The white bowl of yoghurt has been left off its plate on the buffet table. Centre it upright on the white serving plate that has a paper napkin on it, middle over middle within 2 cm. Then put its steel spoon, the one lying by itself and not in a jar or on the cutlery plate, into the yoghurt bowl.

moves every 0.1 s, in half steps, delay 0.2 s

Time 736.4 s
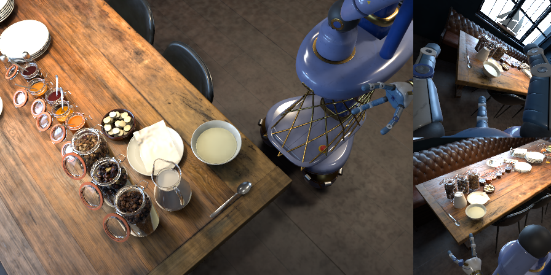C561 R609772418409507459459498591142t500418647i571541647m429541647e645699481

hold
R496500501499500494500t500506500i495497500m505497500
R489502502497500485500t500512500i490494500m510494500
R481504505495500473500t500511500i490494500m510494500
R472504507495500462500t500509499i491495499m509495499
R466506510493502452500t500506500i491495500m509495500
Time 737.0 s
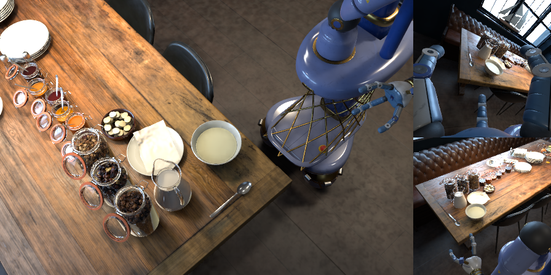C561 R608773419410513459459503591130t500427647i563537647m437537647e643697482

R459508511492506444500t500505500i490495500m510495500
R457510511493508440500t500506500i490494500m510494500
R457508511493512440500t500507500i490494500m510494500
R455508510488516443500t500508500i490494500m510494500
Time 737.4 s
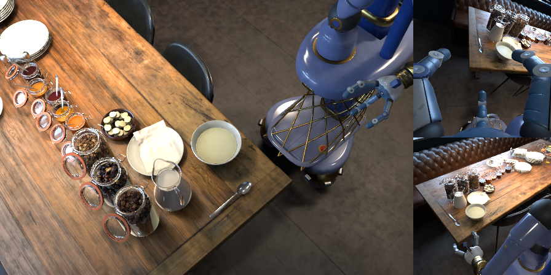C561 R599776421421546460468525591105t500436647i551530647m449530647e623686493

R453510510486522445500t500508500i490494500m510494500
R451514511483528446500t500508500i490494500m510494500
R447514513485532448500t500508500i490494500m510494500
R442516516484534452500t500509500i489494500m511494500
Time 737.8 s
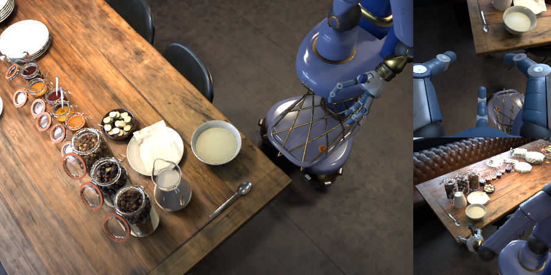C561 R590779424439571464496542590081t500446647i539523647m461523647e609683505

R438518515481538458500t500510500i489494500m511494500
R436518515481542462500t500512500i495497500m505497500
R436520517482544462500t500512500i495497500m505497500
R436520517482546464500t500512500
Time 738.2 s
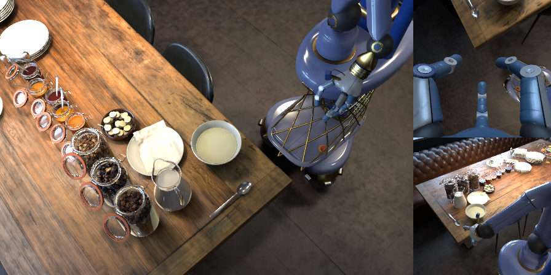C561 R578784427455584468535549580055t500458647i528516647m472516647e602682511

R434520516481548468500t500504499i492496498m508496498
R434520516483550470500t500512496i482490492m518489492
R434522518483550472500t500501500i499500500m501500500
R434522518483552472500t500509498i494496497m506496497
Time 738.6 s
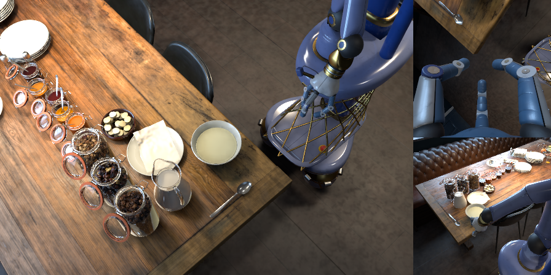C561 R565788431466589470571545554036t500469646i520512645m480512645e601683511

R434522518485552473500t500498502i510506504m490506504
R434520516484552475500
R432522516484554477500
R432522518484554477500i504502501e505508440
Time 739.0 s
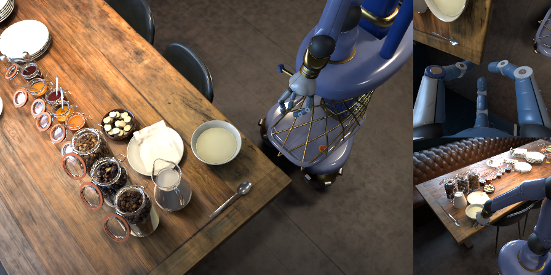C561 R553793434473592471591534522032t500473646i520512645m480511645e601683507

R432522518484554477500
R434524516484554477500
R434524516482554476500
R436524517482554476500
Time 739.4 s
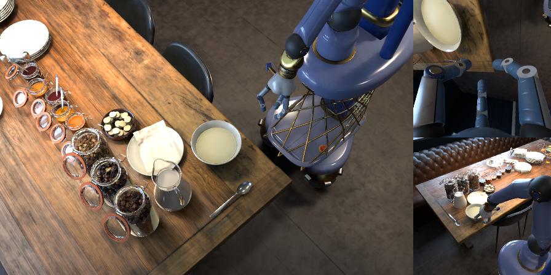C561 R539798438477593470597518481042t500471647i525515647m475515647e601684495

R436524519484554475500
R436522519484554475500e456524451
R436522519482554476500e453528455
R436522519480552476500
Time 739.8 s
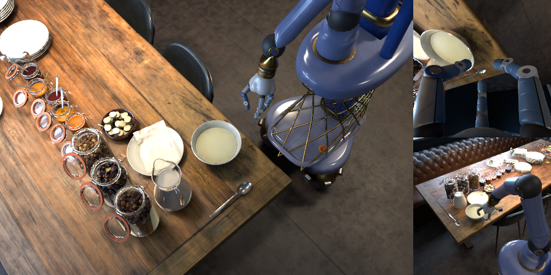C561 R525803442482593467582496444043t500471647i526515647m475515647e593688484

R436522519480550474500
R438522517479550472500
R442522516479550472500
R442522518475546471500
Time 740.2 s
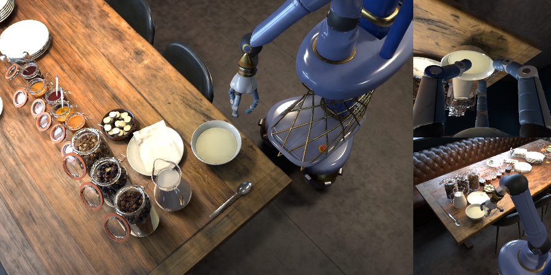C561 R511808445486591461553473419043t500471647i526515647m475515647e581695476

R442522518471542470500
R444520518469536470500e424546504
R450518517470530472500e430548507
R461516513478522478500e443538512
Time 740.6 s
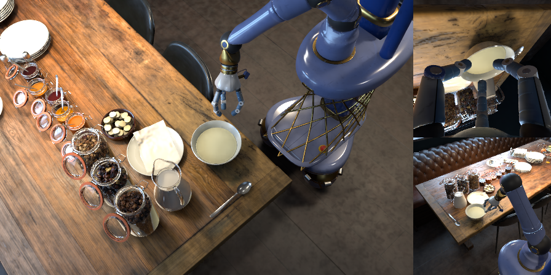C561 R498813449492583446512447416043t500471647i526515647m475515647e562706474

R474512509485516483500e457528513
R485506505490510490500
hold
hold
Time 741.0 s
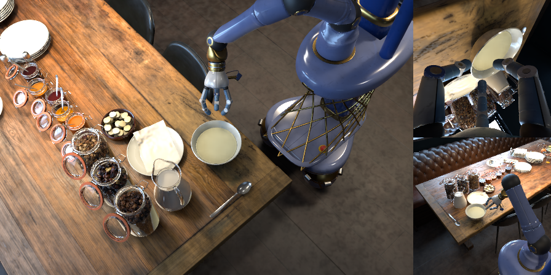C561 R491815451495577436494436423043t500471647i526515647m475515647e553712476

hold
hold
R506512491
R509528481t500502500i498499500m501499500
R509544475t500504499i495497498m505497498
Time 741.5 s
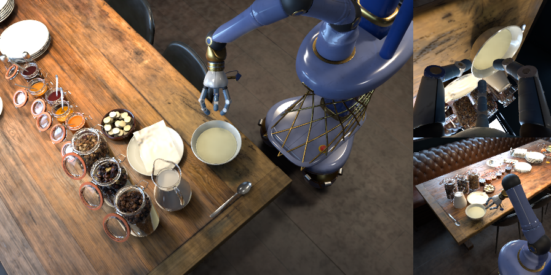C561 R491815451494576436494436424043t500471647i526515647m475515647e553712476

R505552472500498500500t500502500i498499500m502499500
R502548476t500504499i495497498m506497498
R501540482t500509497i489493496m512493496
R500530488t500501500i499499500m501499500
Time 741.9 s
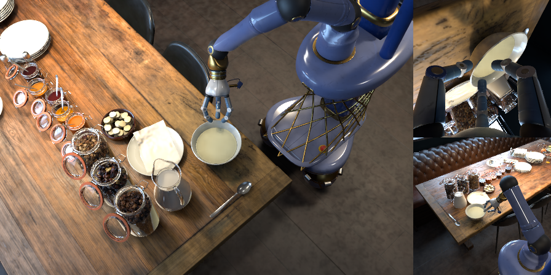C561 R493823446495577436494436424036t500473646i523513646m478513646e550717473

R500524488t500506498i492496497m507496497
R501514494t500496502i505503503m494504503
R500504498m495503502
hold
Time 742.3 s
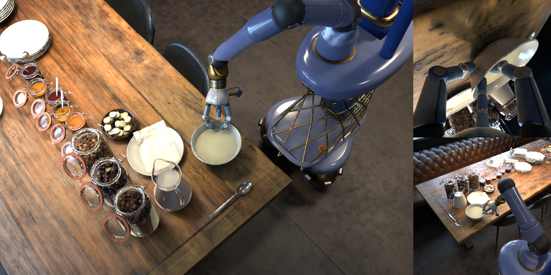C561 R493831442495577436494436424022t500479645i516509644m484509644e548722471

Rt500501501i500500501m500499501
Rt500504500i496498500m503498500
Rt500505500m504498500
Rt500505500i496498500m504498500
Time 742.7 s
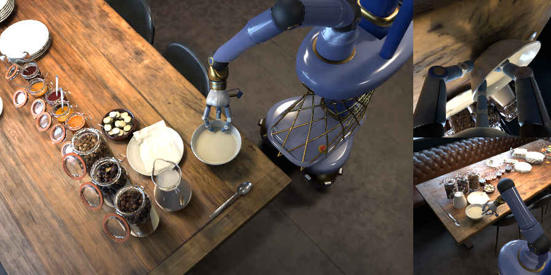C561 R493831442495577436494436424031t500476647i520512647m480512646e548722471

Rt500505500i496498500m504498500
Rt500505500i496498500m504498500
R500500500t500499500i496497500m504498500
Rt500499500i496497500m504498500
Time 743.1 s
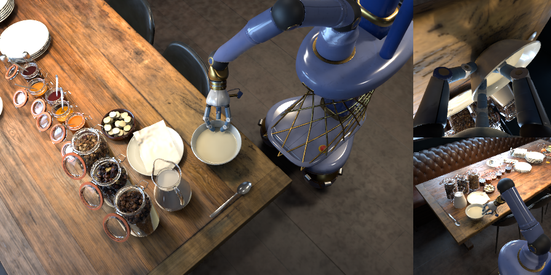C561 R493831442495577436494436424020t500482647i515509647m484509646e548722471

Ri496497500m504498500
Ri495498500m504497500
Ri495498500m504497500
Ri495497500m504497500
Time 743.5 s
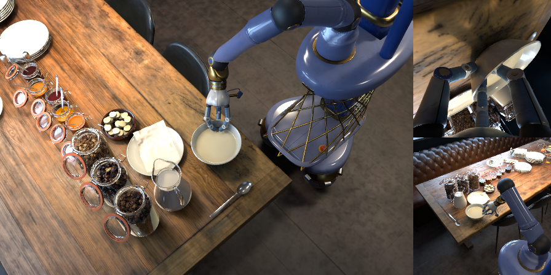C561 R493831442495577436494436424015t500481647i511506647m488507647e548722471

Ri495497500m505498500
Ri495497500m505498500
Ri495497500m505497500
Ri494497499m506497499
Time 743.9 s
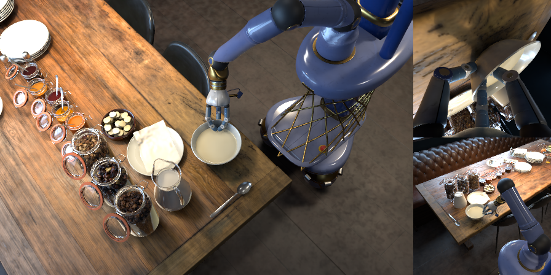C561 R493831442495577436494436424008t500481647i507504647m492504647e548722471

Rm507497498
Rt500513495i482491488m517492489
Rt500522489i472485477m527486478
Rt500519491i475487481m524488482
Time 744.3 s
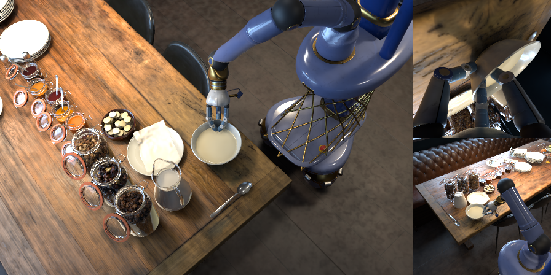C561 R493831442495577436494436424005t500481647i506502649m494502649e548722471

R500496500t500520489i472486478m527488479
R500486500498500500500t500522487i469485474m529486475e504496499
R500474500494500501500t500525485i467483470m532485471e506490503
R500464502492500501500t500528483i464482465m535483467
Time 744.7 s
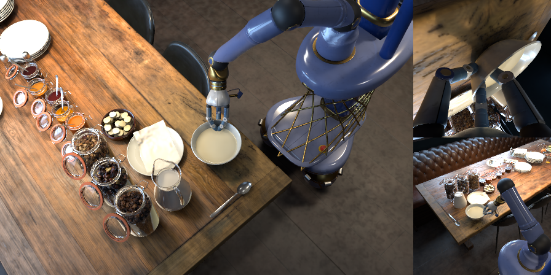C561 R493831442495577436494436423001t500484646i505500648m495500647e548721471

R500458502488500500500t500529482i463482464m535483466
R500458502487500502500t500530481i463482464
R501462504489500502500
R502474502
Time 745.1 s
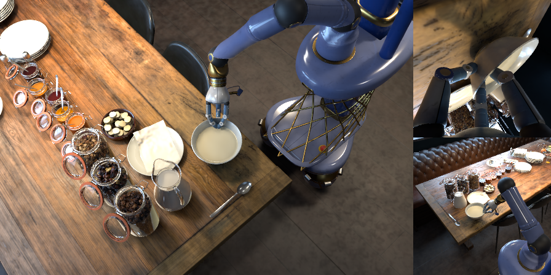C561 R493825442495575434494434425002t500483647i504499647m495499646e550719472

hold
hold
hold
R489490502492500501500
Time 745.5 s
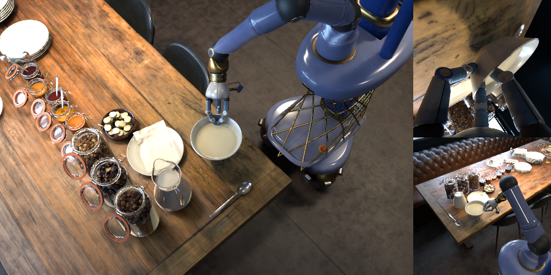C561 R493821442494573432494432427001t500483646i504499647m495499646e551716474

R475486504
R463482503492500501500
R453482504
R441482501492502501500
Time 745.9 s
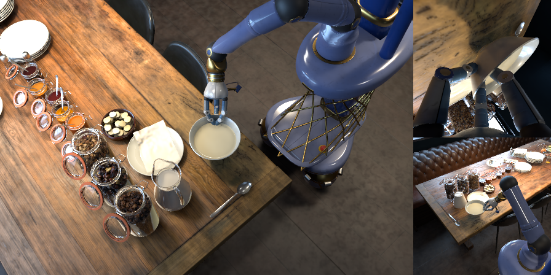C561 R490820442494572431494431428001t500483646i504499647m495499646e550717474

R431486502494504501500
R426490503494506501500
R424492502494510501500e468542506
R422494502494510501500e468546508
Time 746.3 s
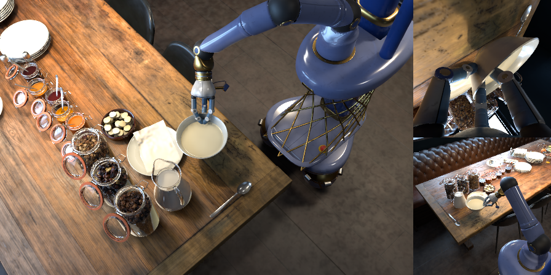C561 R476818443494572430493430429001t500483646i504499647m495499646e542724477

R423494500493508503500
R422494502493508503500
R422494502495510503500
R424496502496512501500
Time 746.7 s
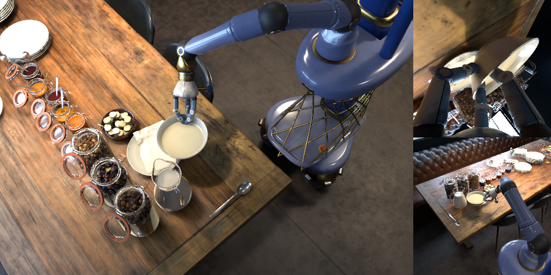C561 R459818443490571431489430430001t500483646i504499647m495499646e535735479

R427500501493512503500
R436512503493508503500
R451524501496504501500
R471530503
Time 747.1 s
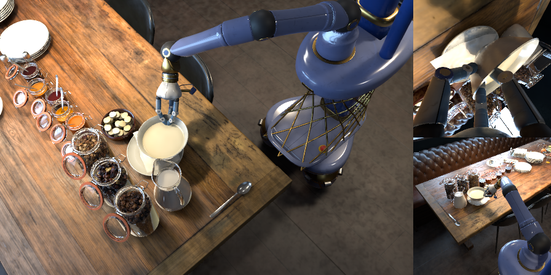C561 R445818443486572432484430430001t500483646i504499647m495499646e530745483

R486528501495502503500
R494520501
R498514502
R500510502496500501500
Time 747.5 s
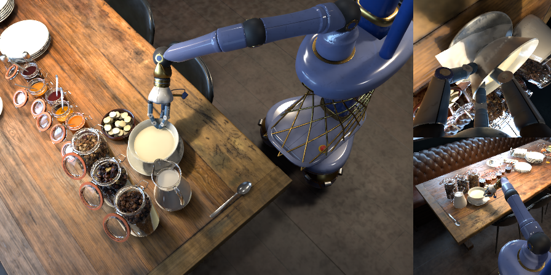C561 R438825444485573433483431429002t500483646i504499647m495499646e526758488

R500510502496500501500
R500506500
hold
hold
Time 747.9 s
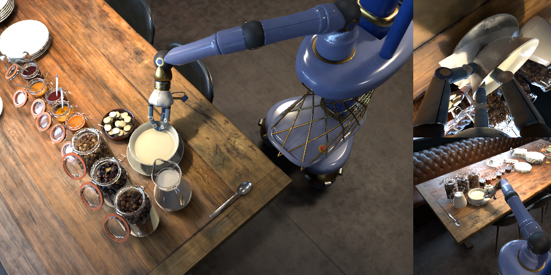C561 R437829444485573433483432429001t500483646i504499647m495499646e525761488

hold
hold
R500502500500500500500t500526484i467485469m531486471
Rt500511493i486496487m513496488
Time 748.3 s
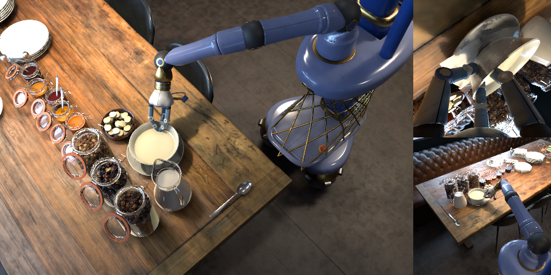C561 R437829444484572433483431429001t500483646i504499647m495499646e525761488

Rt500494499i512510498m488510499
Rt500487501i521515500m479515501
Rt500485502i524516501m477515502
Ri516510502m485510502
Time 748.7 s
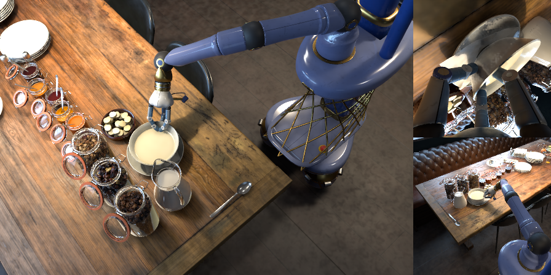C561 R437830443485573433483432429007t500482645i508503644m492504644e525761488

Rt500497500i506504500m494504500
Rm499500500
R502492502m501499500
R503480509t500501500i499500500
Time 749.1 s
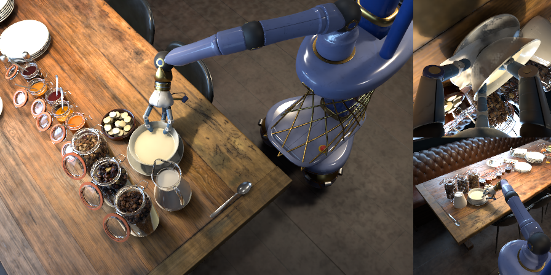C561 R437830443484572433483431429045t500469647i526515646m474515647e525761488

R503468515
R503460519
R504452523502502500500
R505444527504506499500e515448486
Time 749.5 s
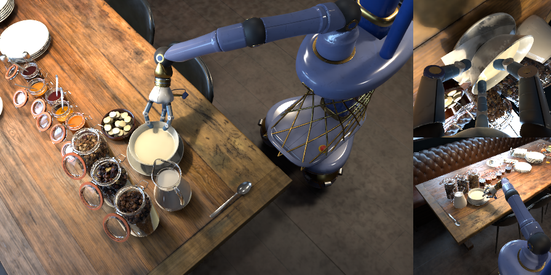C561 R438825446484572433484431430043t500470646i526515646m474515647e526757488

R507438528511510496500
R508438526518516493500
R506442523521520494500
R506448521520520493500
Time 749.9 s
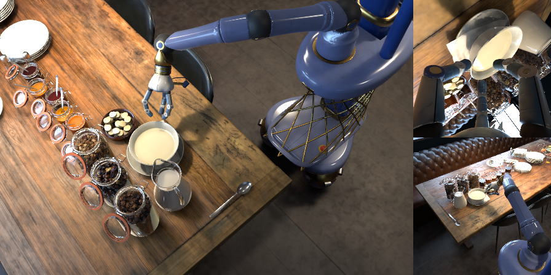C561 R439812452481577439476436427043t500470646i525515646m475515647e530743484

R505458517515516495500
R503470515511512496500
R501480508507508497500
R502492502504502499500
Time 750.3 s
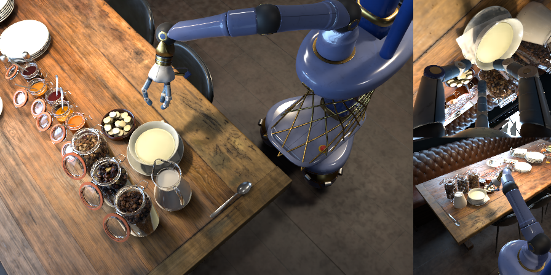C561 R440804456478583450466445424043t500470646i525515646m475515647e534737481

hold
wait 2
Rt500497501i502501501m498502501
Rt500485504i513507504m487508504
Rt500470504i529517504m471517504
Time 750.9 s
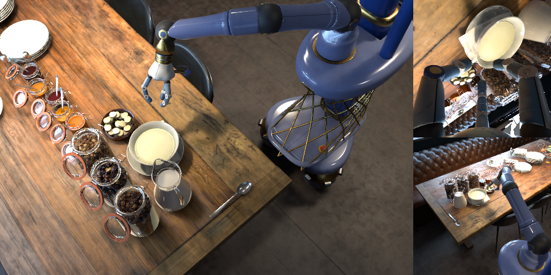C561 R441802457478585452464447423044t500470647i526515646m474515647e535735480

Rt500457501i537521501m461522500
Rt500463496i534519496m466519496
hold
Rt500490497i510506497
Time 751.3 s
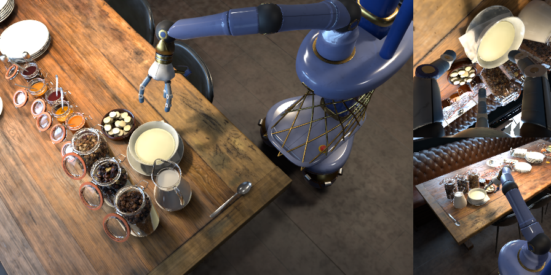C561 R441802457478585452464447423115t500434651i556532651m443533651e535735480

Rt500496499
hold
hold
hold
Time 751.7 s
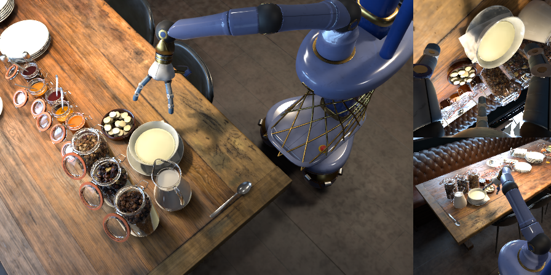C561 R441802457478585452464447423142t500418647i571541647m429541647e535735480

R514498490501510496500t500509500i495497500m505497500
R532496479499520492500t500513500i490494500m510495500
R553492467500530490500t500512500i490494500m510494500
R567492457501540486500t500508500i491495500m509495500e569452435
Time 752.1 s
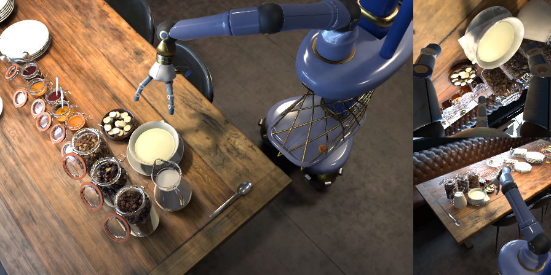C561 R442802455477585453459448425140t500423647i568539647m432539647e536734479

R579494447501548484500t500506500i491495500m509495500
R584496442499552484500t500505500i491495500m509495500
R582498438499554484500t500505500i491495500m509495500
R579502433499554484500t500506500i491495500m509494500e584486438
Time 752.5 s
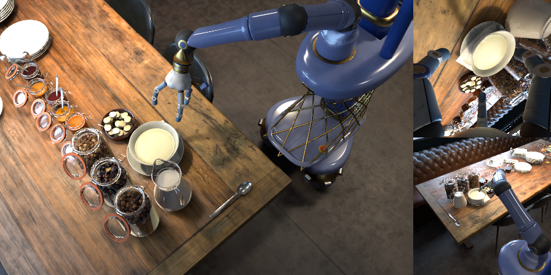C561 R457801446472587460434453442114t500434647i556532647m444532647e549724467

R574508428499554486500t500507500i491494500m509494500e582500438
R568514427496554487500t500508500i491494500m510494500e577510443
R562516426494554487500t500508500i491494498m510495498e569520447
R560520426493552482500t500508500i490494494m510495493e557528454
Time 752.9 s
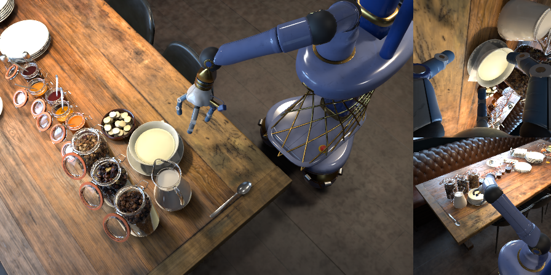C561 R473803432469590470412461474092t500442647i545526647m455526647e568719454

R552524426488548477500t500508500i489494490m511494489e533530465
R546530427483544470500t500508500i489494488m511494488e511532475
R542532426481542468500t500511494i490495491m510494492e497534481
R538534424482542466500t500512490i491495495m509494496e491536484
